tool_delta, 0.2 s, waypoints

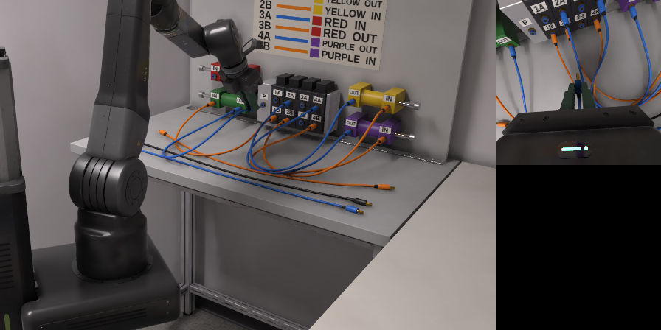R 27 432 1576, 35 87 34, 70 0 -71, 12. Base. Camera 565, 1 36 93, 100 -4 0

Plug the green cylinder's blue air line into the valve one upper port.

R539474526506501490488 B500500500
